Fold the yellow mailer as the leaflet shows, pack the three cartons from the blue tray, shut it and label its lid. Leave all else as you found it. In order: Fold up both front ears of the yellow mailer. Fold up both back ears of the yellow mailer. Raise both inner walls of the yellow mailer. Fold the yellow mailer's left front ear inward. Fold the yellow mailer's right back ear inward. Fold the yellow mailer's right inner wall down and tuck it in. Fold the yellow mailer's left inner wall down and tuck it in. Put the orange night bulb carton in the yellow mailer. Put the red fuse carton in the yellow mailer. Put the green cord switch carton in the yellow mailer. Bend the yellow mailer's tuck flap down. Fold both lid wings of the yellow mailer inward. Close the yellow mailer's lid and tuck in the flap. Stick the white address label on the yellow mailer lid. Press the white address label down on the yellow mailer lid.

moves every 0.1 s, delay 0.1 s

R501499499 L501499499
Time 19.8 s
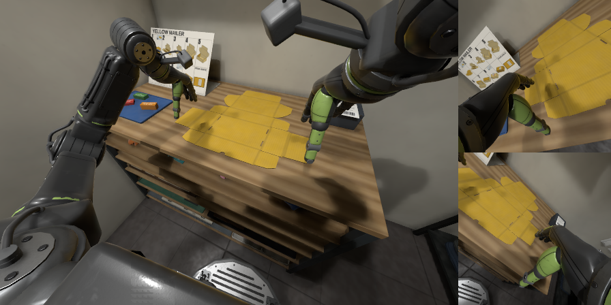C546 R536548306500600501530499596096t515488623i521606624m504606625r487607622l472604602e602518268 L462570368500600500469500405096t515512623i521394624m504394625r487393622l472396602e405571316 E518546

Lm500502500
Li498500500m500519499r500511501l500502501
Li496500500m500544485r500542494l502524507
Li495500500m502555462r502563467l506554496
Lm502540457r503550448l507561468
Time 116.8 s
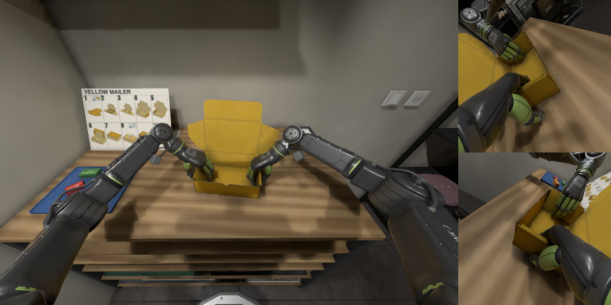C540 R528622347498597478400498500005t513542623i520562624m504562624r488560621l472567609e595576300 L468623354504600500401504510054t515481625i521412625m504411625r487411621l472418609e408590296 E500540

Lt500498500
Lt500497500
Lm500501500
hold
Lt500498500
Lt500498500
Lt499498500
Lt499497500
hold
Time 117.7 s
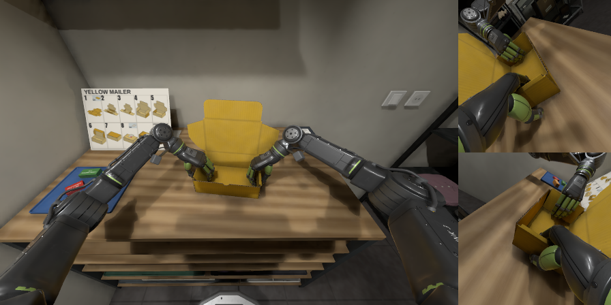C540 R528622347498597478400498500005t513542623i520562624m504562624r488560621l472567609e595576300 L468623354504600500401504510049t515475625i521412625m504411625r487411621l472418609e408590296 E500540

Lt500497500
Lt500497500
hold
Lt500497500
Lt500497500
hold
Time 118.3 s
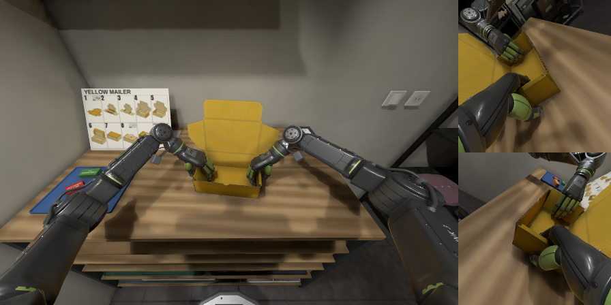C540 R528622347498597478400498500005t513542623i520562624m504562624r488560621l472567609e595576300 L468623354504600500401504510045t515471625i521412625m504411625r487411621l472418609e408590296 E500540

Lt500498500
Lt500498500
hold
Lt500498499i500504501m500502500r500501500l500498501
Lt501485494i500512500m500506500r500503500
Lt503472487i500520499m500510499r500505500
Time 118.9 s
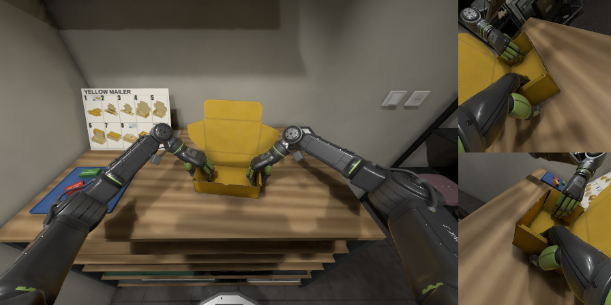C540 R528622347498597478400498500005t513542623i520562624m504562624r488560621l472567609e595576300 L468623354504600500401504509039t515466624i521412626m504411625r487412621l472416609e408590296 E500540

Lt505468482i499524497m500512498r500506500l500502500
Lt504474485r500506500
Rt499511496i501490497r500501501 Lt504476487i499521496m500510499r500506500
Rm500500501 Lt503478489i499520496m500508499r500506500l500502500
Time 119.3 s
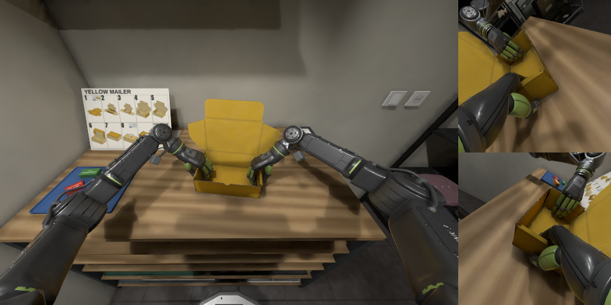C540 R528622347498597478400498500005t512541623i520561624m504561624r488559621l472567609e595576299 L468623354503600500400503509016t516452618i521422625m504420624r487419621l472417609e408590296 E500540

Lt503477488i500520495m500508498r500506499
Rt500512495i500492497m500499499 Lt503476487i500519495m500508498r500506499l500503500
Li500519495
Lt503476486r500504500l500503500
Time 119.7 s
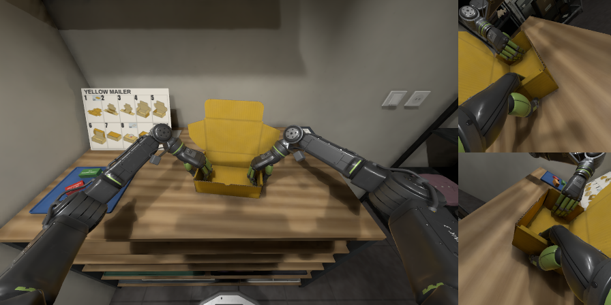C540 R528622347498597478400498500005t513540623i521561624m504561625r488559621l472567609e595576299 L468624354503600500400503509011t516450619i521426625m504424624r487424621l472419609e408590296 E500540

Lr501504500
Lt503475486i499517496m501506499r501504500l500503500
L503497499500499496500
L501497499499499491500r500504499l500503500
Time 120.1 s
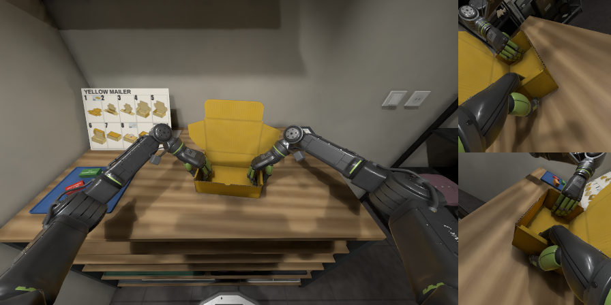C540 R528622347498598478400498500005t513540623i521561624m504561624r488559621l472567609e595576299 L467624354502600500400502510008t516450619i521428625m504427624r488426621l472422609e408590296 E500540

L500498500499500488500t503475485m500504499r500504499
L499497501499499486500t503474484
L498497501500498488500t503473483r500501500l500503500
Lt503471482i500513496m500502500r500499500
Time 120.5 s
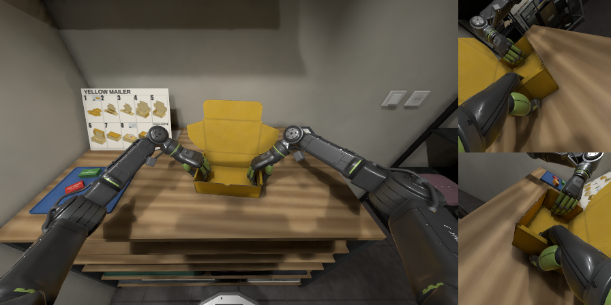C540 R528622348498598478400498500005t513541623i521561624m504561624r488560621l472567609e595576299 L467624354516599498402516511008t517452621i521430625m504429624r488429621l472422609e407593294 E500540

Lm500501500r500498500
Lr500501500l501504501
Lr500504500
hold
R500502497 Lr500499500l500503500
Lr500496500
Ll500503500
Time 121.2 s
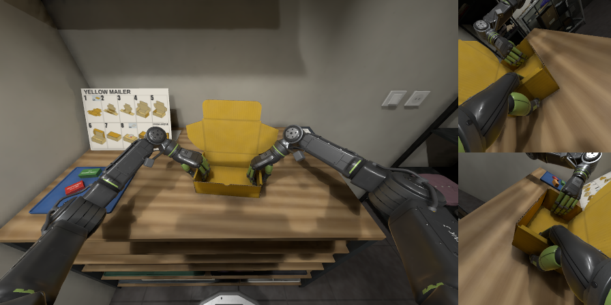C540 R528622348498598478400498500005t512541623i521561624m504561624r488560621l472567609e595576299 L467624354516599498402516512008t517452621i521430625m504429624r488429621l473422609e407593294 E500540

L502498500499496498500t502472482r500502500l500504501e497499499
L504498499500495503500r500505499
L507498498501495507500r500505499
L509498497500495508500t502472482r500499500
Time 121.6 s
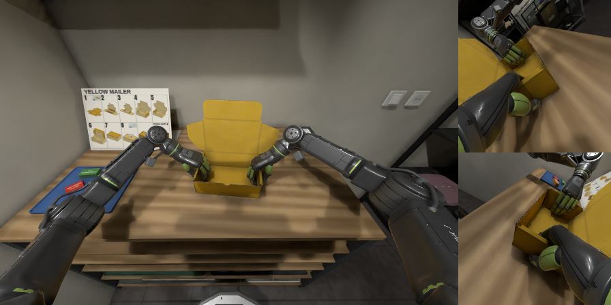C540 R528622348498598478400498500005t513541623i521561624m504561624r488559621l472567609e595576299 L467623354511599499401511510007t517451621i521430625m504429624r488429621l473423609e406591295 E500540

Rt501512496m500499500 L509498497500496506500t502471482i499515496m500504499r500504500
L508498497
Rt501514495i499493498 Lr500505499
Lt503471482r500505499
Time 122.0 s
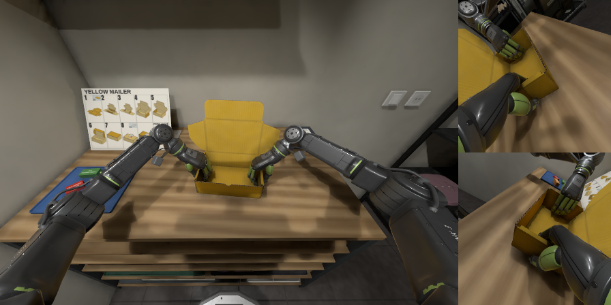C540 R529622347499597478400499500006t513539623i521559623m504560624r488559621l472567609e595576299 L468623353500600500400500505004t515450621i521432624m504430624r488430621l473425609e406590295 E500540

hold
hold
L504501499495500496500t503473484i500512497m500502500
L503503499490500494500t502476486i500510497m500501500
L502505500488500493500t502478488i500508498m500499500r501504499
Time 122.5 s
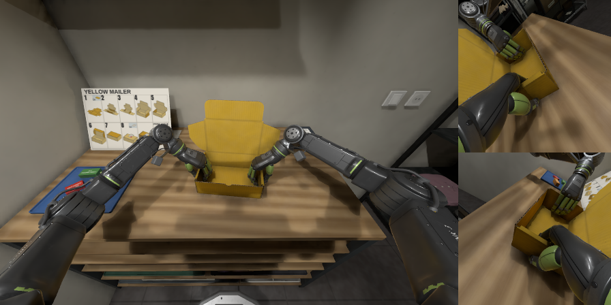C540 R529622347499598478400499500006t513539623i520559624m504560624r488559621l472567609e595576300 L468623354504600495400504505005t515451621i521433624m504431624r487431621l473425609e408590297 E500540

L500507500488500493500t503478488i500506498r501501500
L500508500490499495500t504478489i500504499m500501499r500498500l498501500
Rt502514495 Lt506476487i500507498r500499500l499501500
Lt506476488
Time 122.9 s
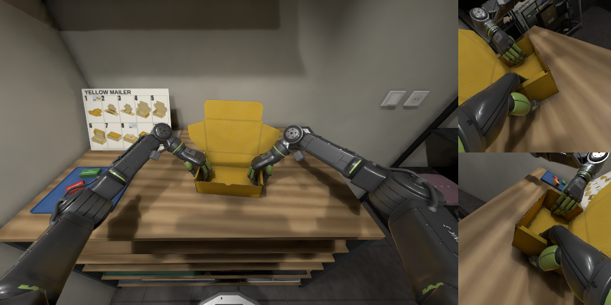C540 R528622348498598478400498500006t512539623i520560624m504560624r488559621l472567609e595576300 L468623354509599486401510508007t512454622i521434624m504430624r488432621l474423609e410590299 E500540

L499509500t506477488i500506498r500502500l499502500
Lt505479490i499505499m500499501
L500510500490496500500t504482492i499503499m500498501r500501500
L500512500486497502500t504485493i500501500m500498501r500498500
Ri500494498 L500514500484497503500t504486494
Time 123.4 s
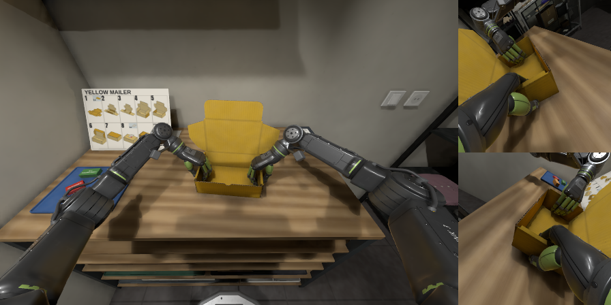C540 R528622348498598478400498500006t512539623i520560624m504560624r488559621l472567609e595576301 L469623354508598483401509508007t513454623i520435624m504430624r488432621l474423609e413588301 E500540

L500515499484497503500t504487494i500499500m500498500
L500517498485497503500t503487495r500501500l499502500
Rt503514495 L500520499487497503500t504488495r500501500
L500520499489498503500
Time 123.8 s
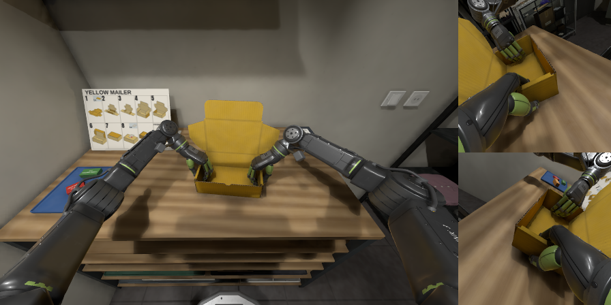C539 R528622348499598478400498500006t512539623i520560624m504560624r488560621l472567609e595576301 L469623354503596473400505508010t513455623i521434624m504428624r488431621l473425609e418586305 E500540

Ll500502500
Lt503489496i500499500
L500519498488497502500
Ll500502500
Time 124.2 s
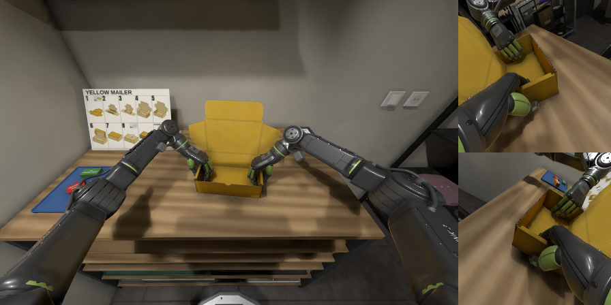C539 R528622348499598478400499500006t513539623i520560624m504560624r488560621l472567609e595576301 L469623355502597474400504508010t514456623i521433624m504428624r488431621l473426609e418586305 E500540

hold
R498502501499500501500
R499505500497504503500i500494498
R500508499494509505500t502513495
R500511498493511506500i500495498
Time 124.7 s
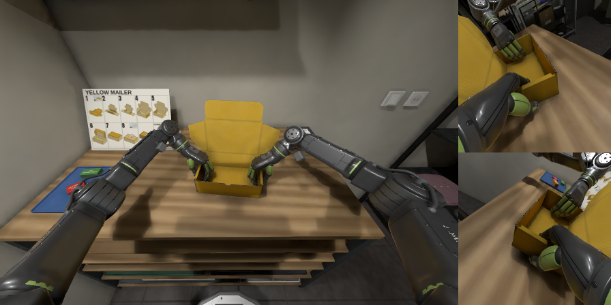C539 R528622348496597477400496503006t513539623i520560624m504560624r488560621l472567609e595577301 L469623355502596474400504507011t513456623i521433624m504428624r488431621l473427609e418586305 E500540

R501515497492511505500r500500501
R502518497491507502500t505514496i500499500r500499500
R503520498491504501500r500498499
R504521498
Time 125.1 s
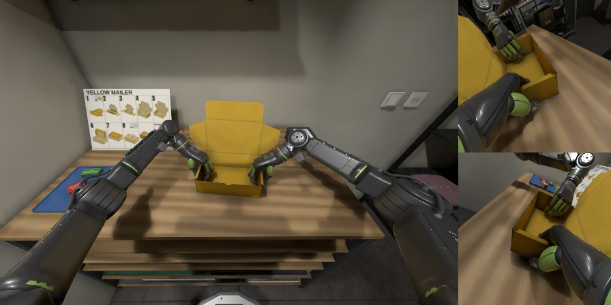C539 R528622348488595473401492514008t510535624i520557623m504560624r488560622l471567609e598579300 L470623355502596473400504508011t513456623i521433624m504428624r488431621l473428609e419586306 E500540

hold
R504521498491504502500
hold
hold
